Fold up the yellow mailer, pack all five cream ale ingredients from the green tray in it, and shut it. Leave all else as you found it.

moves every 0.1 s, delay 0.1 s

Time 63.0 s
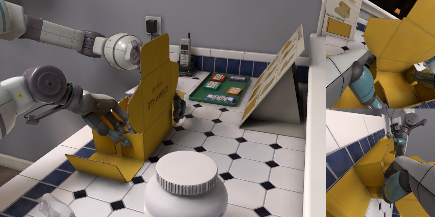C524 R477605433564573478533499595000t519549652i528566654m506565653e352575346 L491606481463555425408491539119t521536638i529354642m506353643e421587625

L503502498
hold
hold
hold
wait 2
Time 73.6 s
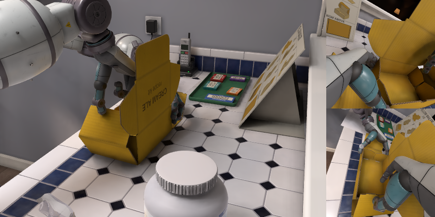C524 R471585439484598487575521563059t521505654i522616656m509553588e377549358 L492606480463556426408492539119t521522646i530363649m506364650e421587624

Rt501488498i500508498
hold
hold
hold
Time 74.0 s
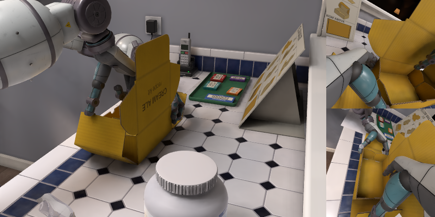C524 R471585439484598487575521563084t521487652i522628653m509555593e377549357 L492606480463556426408492539119t521522646i530363649m506364650e421587624

R495489494506496494500t500504501i500499500
R489478488512491488500t500508501i500496501
R485475480515489486500t500511501i500493501
R484480475515489487500t500511500i500491501
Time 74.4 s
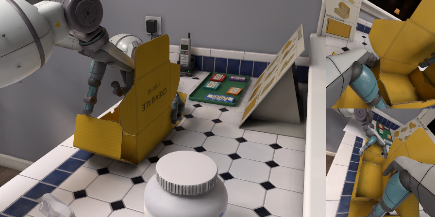C524 R468579437496600496571506570077t521493653i522626654m509555593e366554350 L492606480463556425408492539119t522522646i530363649m506365651e421587624

R483489466514490488500t500510500i500490501e453522474
R480497456513491490500t500510500i500490500
R478503449512492492500t500510500i500490500
R478507446511493494500t500511500i500490500
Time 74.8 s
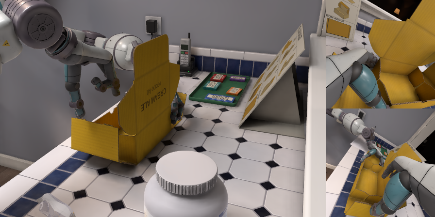C524 R459575420513598517558478579054t522508653i522611655m509555593e345564340 L492606480463556426408492539119t522522646i530363649m506365651e421587624

R479512447511493494500t500511500i500490500e454522487
R481519453510493494500t500509500i500489500e458522491
R487534470508495496500t500502500i500495500e469524497
R495547488505497498500t500502500i500496500e481526502
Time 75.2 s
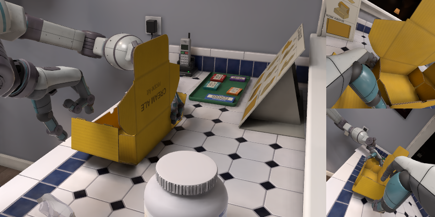C524 R452582402520593532548463579038t522518653i522598655m509555593e328574337 L492606480463556426408492539119t521522646i529363649m506365651e421587624

R503548504503499499500i500497500m500500499e493524506
R507539512t501510499i501488499m500500497e501519507
R510522519501500499500t500501500i500499500m499500500e509512507
R511509524m500500501
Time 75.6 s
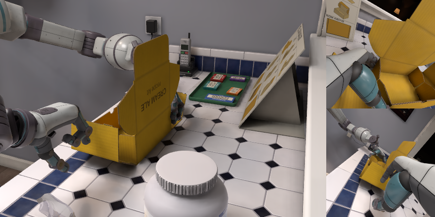C524 R454599406521591535547459578028t522524653i522591654m509555591e328582339 L492606480463556426408492539119t522522646i529363649m506365651e421587624

R512496525i499505500 Lt498497501m501502501
R512491525i499503500
R512490525
R512491525e519498506
